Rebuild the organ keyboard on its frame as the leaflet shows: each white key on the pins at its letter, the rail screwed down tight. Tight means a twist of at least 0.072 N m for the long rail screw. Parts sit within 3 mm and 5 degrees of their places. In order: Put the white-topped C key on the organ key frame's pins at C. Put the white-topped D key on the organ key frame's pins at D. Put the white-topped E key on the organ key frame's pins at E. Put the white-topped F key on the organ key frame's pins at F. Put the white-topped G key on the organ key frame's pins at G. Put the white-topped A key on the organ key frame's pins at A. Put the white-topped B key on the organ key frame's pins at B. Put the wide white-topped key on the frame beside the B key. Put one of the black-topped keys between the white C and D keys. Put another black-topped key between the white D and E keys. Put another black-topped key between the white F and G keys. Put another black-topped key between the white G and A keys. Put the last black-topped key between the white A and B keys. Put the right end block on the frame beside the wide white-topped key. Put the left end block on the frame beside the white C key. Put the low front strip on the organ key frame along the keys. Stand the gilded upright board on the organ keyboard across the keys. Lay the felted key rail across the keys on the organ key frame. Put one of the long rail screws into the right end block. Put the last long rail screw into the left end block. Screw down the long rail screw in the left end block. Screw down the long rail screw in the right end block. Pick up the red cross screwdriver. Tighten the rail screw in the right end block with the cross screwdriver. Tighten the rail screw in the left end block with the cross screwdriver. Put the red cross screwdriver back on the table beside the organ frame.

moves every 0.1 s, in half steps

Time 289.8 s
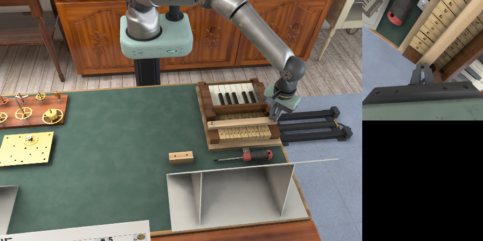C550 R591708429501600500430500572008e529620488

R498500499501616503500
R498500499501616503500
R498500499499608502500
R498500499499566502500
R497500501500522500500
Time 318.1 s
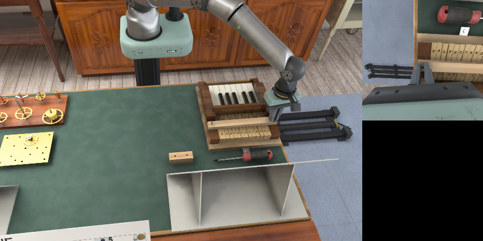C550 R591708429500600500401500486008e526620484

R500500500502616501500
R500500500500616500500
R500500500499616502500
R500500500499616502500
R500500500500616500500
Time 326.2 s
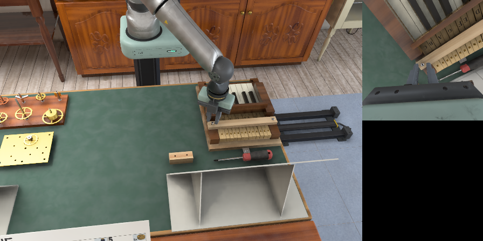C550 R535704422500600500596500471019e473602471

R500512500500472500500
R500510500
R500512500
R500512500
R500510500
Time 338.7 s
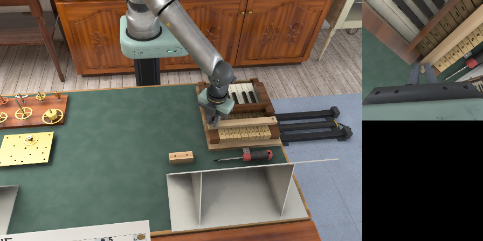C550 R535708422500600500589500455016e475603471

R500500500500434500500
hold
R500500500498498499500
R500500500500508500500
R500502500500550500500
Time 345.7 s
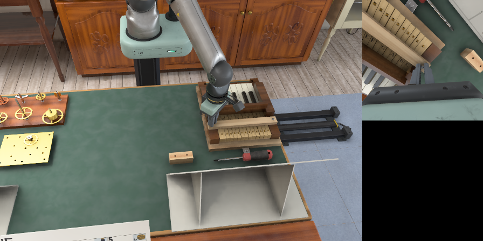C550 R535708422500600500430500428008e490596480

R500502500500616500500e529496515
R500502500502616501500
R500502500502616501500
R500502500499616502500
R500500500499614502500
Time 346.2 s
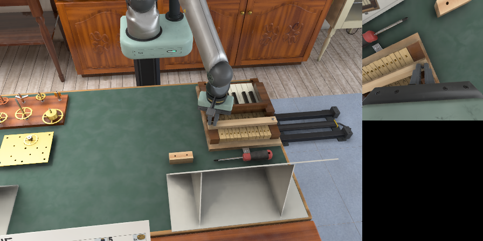C550 R535708422500600500405500532008e499595485

R498500499500614500500
R498500499500616500500
R498500499501616503500
R498500499501616503500
R498500499499616502500
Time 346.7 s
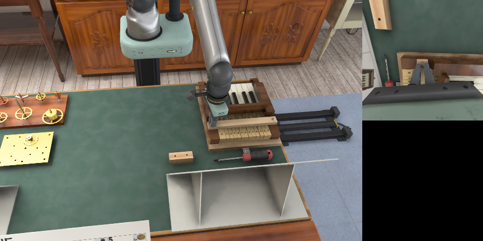C550 R535708422500600501487499599008e509596490

R498500499499608502500
R500500500499566502500
hold
R500500500500502500500
hold
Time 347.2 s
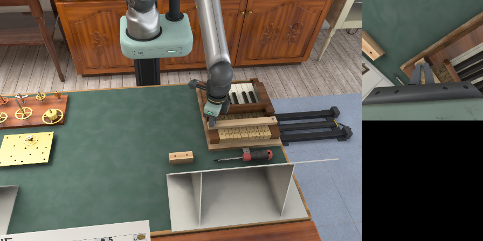C550 R535708422500600500538500592008e514597493

R498500499500500500515
R500500500500500500508
hold
hold
R500500500500492500500
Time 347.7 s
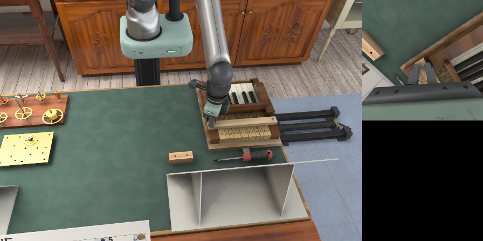C550 R535708422500600500538500593016e514597493

R500500500500450500500
R500500500500406500500
R500500500500388500500
R499500502501384498500
R500500500501384498500
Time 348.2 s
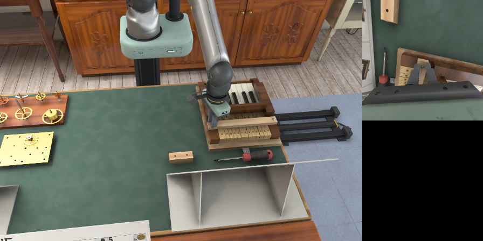C550 R535708422500600500449500586016e507595489

R498500499500384500500
R500500500500384500500
R500500500500384500500
R500500500501384498500e458502476
R500500500501384498500
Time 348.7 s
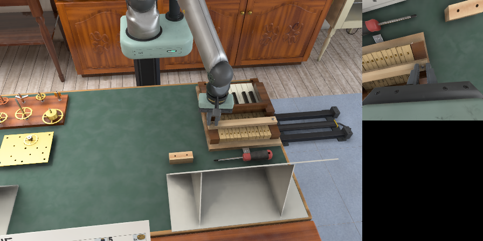C550 R535708422500600500400500491016e497595483

R498500499500384500500
R502500501500384500500
R502500501500384500500
R500500500500384500500
R500500500500384500500
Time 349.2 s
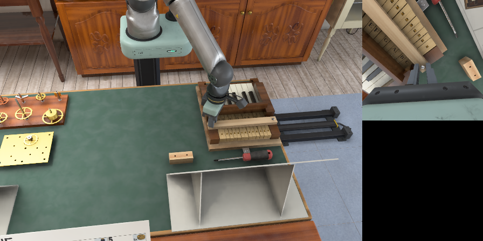C550 R535708422500600500465500406016e487597478

R500500500501384498500
R500500500501384498500
R500500500500386500500
R500502500500384500500
R500500500500384500500
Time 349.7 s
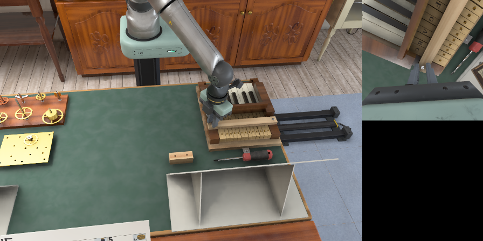C550 R535708422500600500569501428016e478601473

R500500500499386497500
R500500500501392498484e465524481
R498500499500434500500
R500500500500478500500
hold
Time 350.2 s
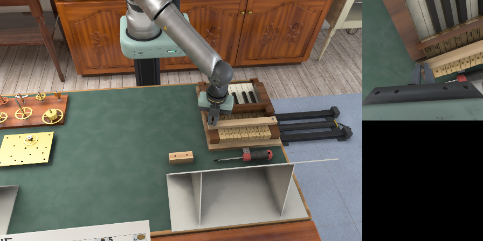C550 R535708422500600501599500483008e472605469

R500500500500510500500
R500500500500550500500
R500500500500594500500
R500500500499614502500
R500500500499616502500
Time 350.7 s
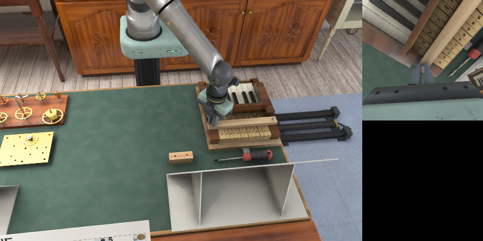C550 R535708422500600500563500422008e477601472

R500500500501616503500
R500500500502616501500
R500500500500616500500
R500500500499616502500
R500500500501616503500
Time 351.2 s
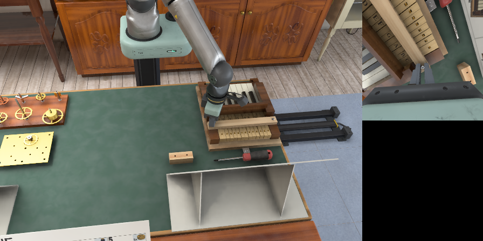C550 R535708422500600500457500410008e486597478

R500500500500616500500e527492514
R500500500500614500500
R500500500500614500500
R500500500500616500500
R500500500499616502500
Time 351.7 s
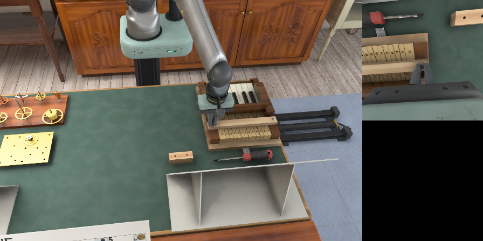C550 R535708422500600500400500499008e495595482

R500500500501616503500
R500500500502616501500
R500500500500616500500
R500500500499616502500
R500500500499616502500
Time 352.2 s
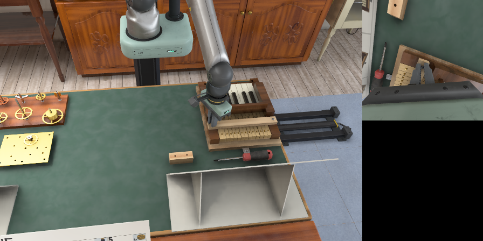C550 R535708422500600500455500590008e505595488

R500500500499616502500
R500500500500616500500
R500500500500608500500
R500500500499566502500
hold
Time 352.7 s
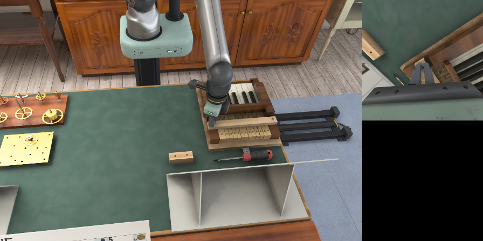C550 R535708422500600500538500592008e513596492

R500500500500502500500
hold
R500500500500500500514
R500500500500500500508
hold
hold
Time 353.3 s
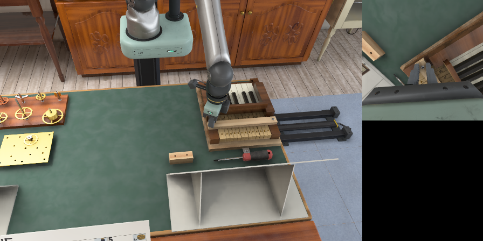C550 R535708422500600500539500592016e514596493

R500500500500492500500
R500500500500450500500
R500500500500406500500
R500500500501386498500
R500500500501384498500
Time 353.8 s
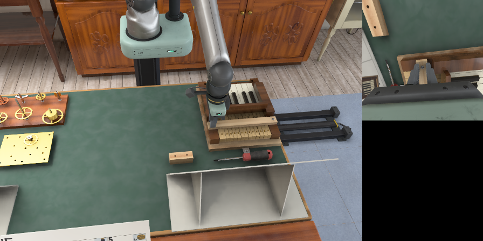C550 R535708422500600500479500598016e509595490

R500500500500384500500
R500500500500384500500
R500500500501384498500
R498500499501384498500
R500500500500384500500e459502479
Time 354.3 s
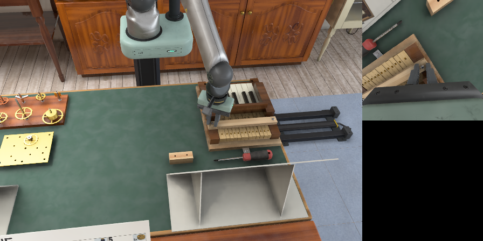C550 R535708422500600500403500524016e499595484

R500500500500384500500
R500500500501386498500
R500500500501384498500
R500500500500384500500
R500500500500384500500
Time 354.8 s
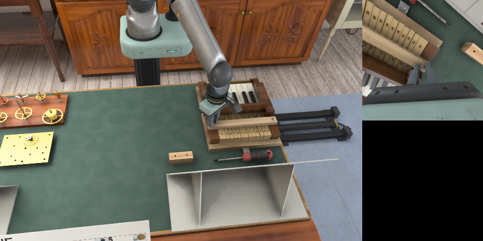C550 R535708422500600500436500423016e489596479

R500500500500384500500
R500500500501386498500
R500500500501384498500
R500500500498384499500
R500502500498384499500
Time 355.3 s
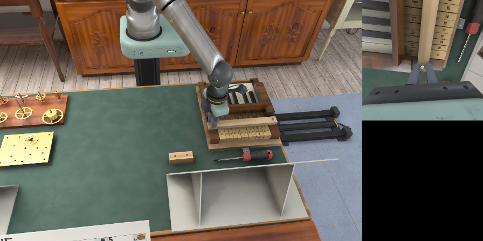C550 R535708422500600500542500409016e480600474

R500500500500384500500
R500500500500384500500
R500500500500394500484
R500500500500434500500
hold
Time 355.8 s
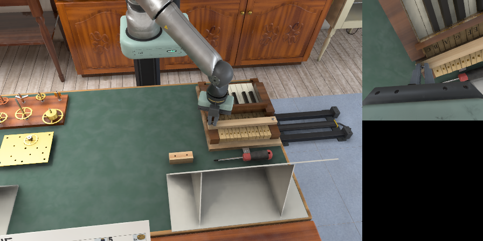C550 R535708422500600500598500481008e473604469

hold
R500500500500508500500
R500500500500550500500
R500500500500594500500e519486511
R500500500500612500500
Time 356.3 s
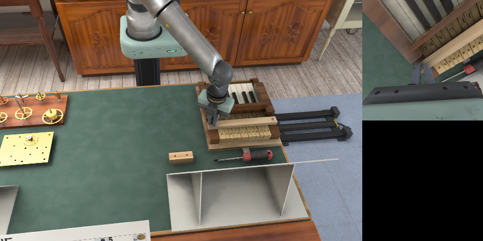C550 R535708422500600500585500448008e475603471

R500500500500616500500
R500500500500616500500
R500500500501616503500
R500500500501616503500
R500500500500616500500
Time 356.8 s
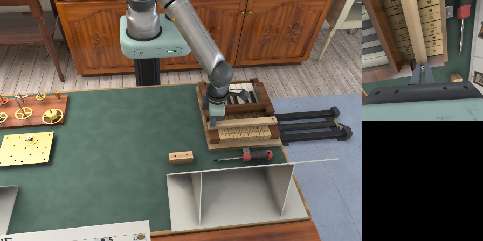C550 R535708422500600500490500400008e484598476

R500500500500616500500
R500500500499616502500
R500500500501616503500
R500500500500616500500
R500500500500616500500
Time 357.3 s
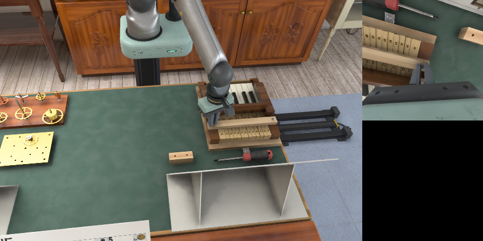C550 R535708422500600500406500466008e494595482

R500500500500616500500
R500500500500616500500
R500500500499614502500
R500500500501614503500
R500500500502616501500
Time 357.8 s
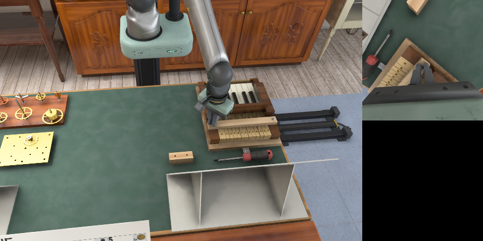C550 R535708422500600500428500570008e504595487

R500500500500616500500e526502515
R500500500499616502500
R500500500499616502500
R500500500499608502500
R500500500500566500500
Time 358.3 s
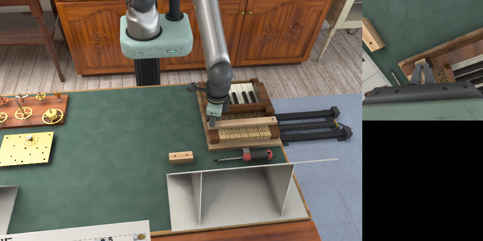C550 R535708422500600501529499596008e512596492

R500500500500522500500
hold
hold
R500500500500500500515
R500500500500500500508
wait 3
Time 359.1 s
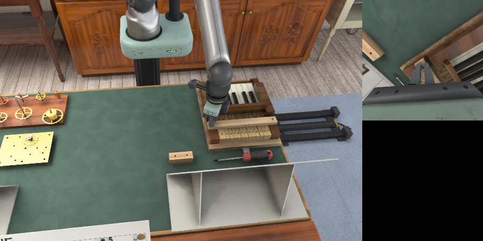C550 R535708422500600501539499592008e513596492

hold
R500500500500492500500
R500500500500452500500
R500500500500410500500
R498500499498392499500
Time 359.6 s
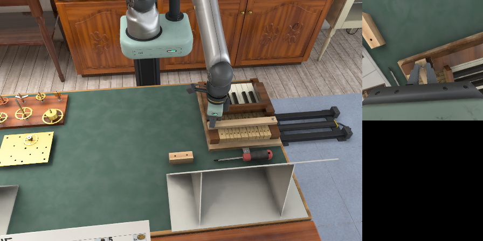C550 R535708422500600500503500600016e510596491

R500500500500390500500
R500500500500390500500
R500500500501388498500
R500500500501388498500
R500500500500390500500
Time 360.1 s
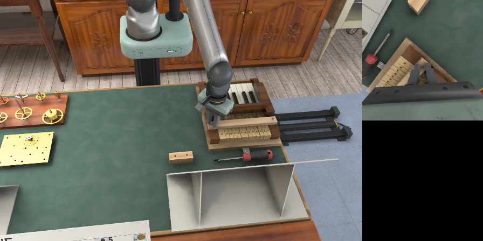C550 R535708422500600500414500550016e501595486

R500500500500390500500
R500500500500390500500
R500500500500390500500
R500500500501390498500
R500500500501390498500
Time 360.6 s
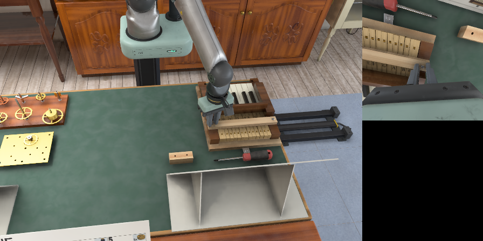C550 R535708422500600500414500449016e492595481

R500500500500390500500
R500500500500390500500
R500500500500390500500e461514478
R500500500500390500500
R500500500500396500484
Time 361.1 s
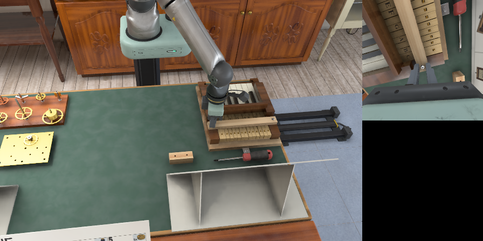C550 R535708422500600500503500400016e482598475

R500500500500436500500
hold
R500500500500498500500
R500502500501508498500
R500502500500550500500
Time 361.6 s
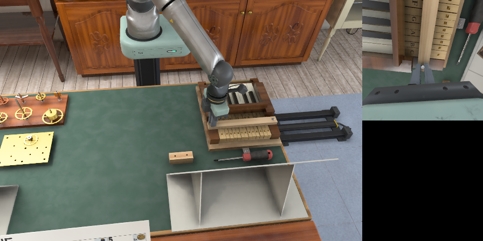C550 R535708422500600500529500404008e480599474

R500502500500594500500
R500502500500612500500
R500502500500614500500
R500502500501616503500
R500502500501616503500
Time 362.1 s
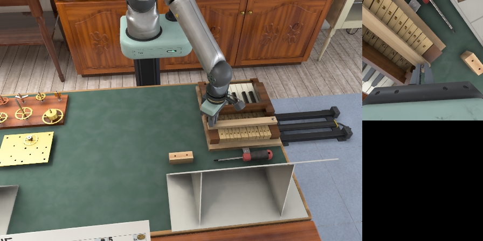C550 R535708422500600500434500425008e489596479

R500502500500614500500
R500502500500614500500
R500502500499614502500
R500502500501614503500
R500502500502614501500
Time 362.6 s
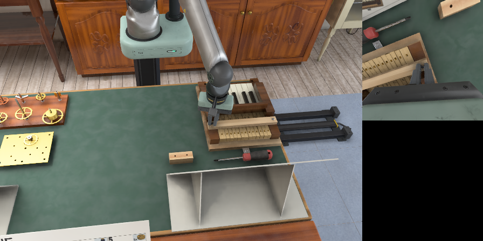C550 R535708422500600500403500526008e499595485

R500502500500616500500
R500502500499616502500
R500502500499614502500
R500502500500614500500
R500502500500608500500
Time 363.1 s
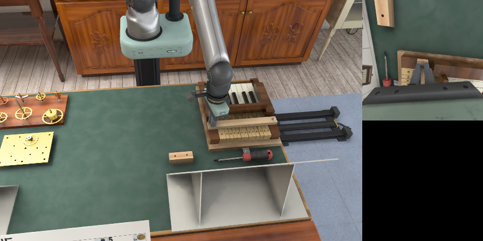C550 R535708422500600500480500598008e508595490

R500502500502566501500
R500502500500522500500
R500502500500504500500
hold
R500502500500498500514
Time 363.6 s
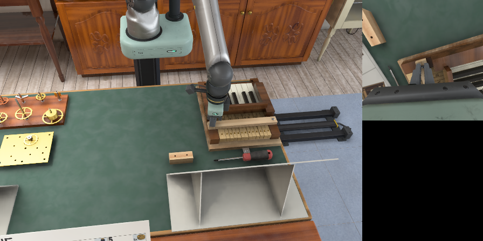C550 R535708422500600500510500600008e511596491

R500502500500498500511
hold
R500500500
R500498500e494496498
R500490500e493494500
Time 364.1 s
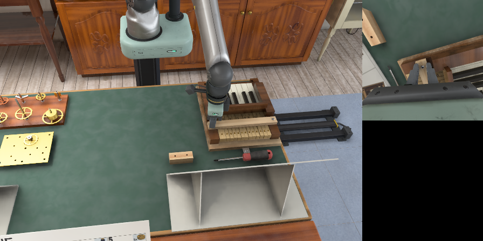C550 R535708422500600500509500600019e511596491

R498478499e494490505
R500462500e492484512
R500454500
R500460500
R500474500
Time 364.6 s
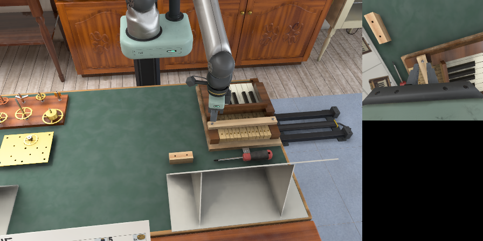C550 R535698422500600500509500600019e508592494

R500488500
R500496500
hold
R500500500
B500501500
B500509500
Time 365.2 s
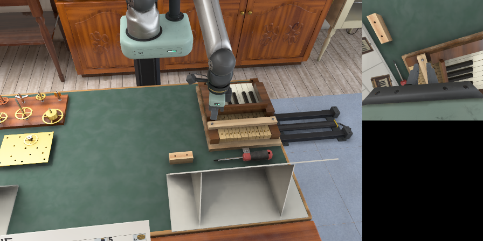C550 R536696422500600500509500600019e508591494

B500523500
B500538500
B500548501
B500553501
B500552500
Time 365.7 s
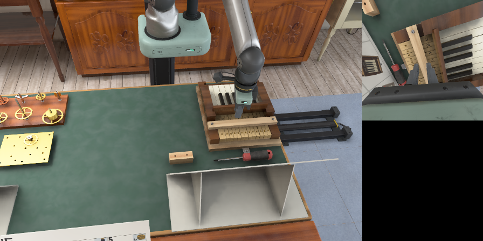C550 R560697425500600500509500600019e529591497

B501544500
B501531500
B499516500
hold
hold
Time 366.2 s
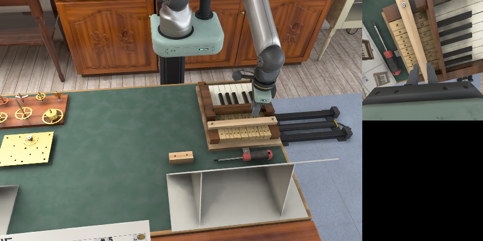C550 R571696427500600500509500600019e544591499

hold
hold
hold
R501500498500500500520
R501500491500498500500
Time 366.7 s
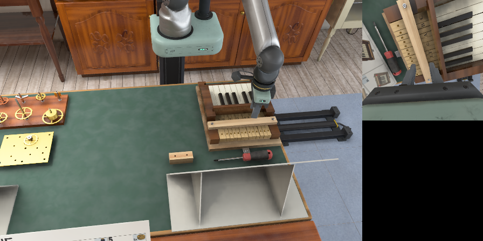C550 R571696426500600500509500600039e543591499

R503502478501496498500
R505502457499492497500
R506502438499490497500
R510504422501486496500
R513506414499484494500
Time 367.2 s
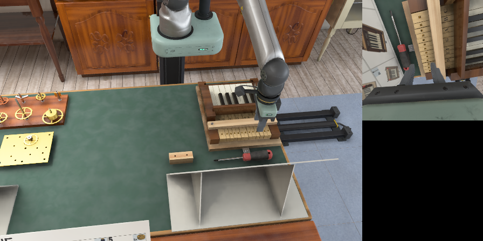C550 R573697411503600501499499600039e543600489

R511504420499486494500
R508502432498488496500
R505502450499492497500
R503502471499496497500
R502502487498498499500
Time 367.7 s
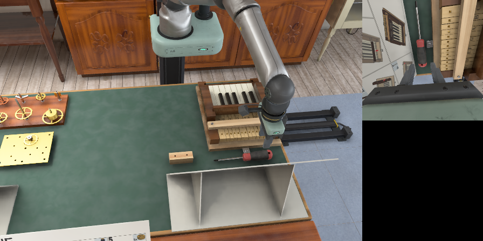C550 R575698397506600501490500600039e542615478

hold
hold
hold
R500510500
R500524500
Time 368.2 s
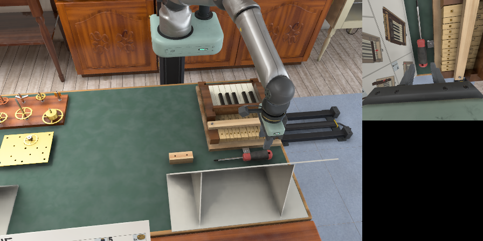C550 R575699396506600501490500600039e542615478

R500544500
R503558499500498500500
R503560499
R500554500
R500550500
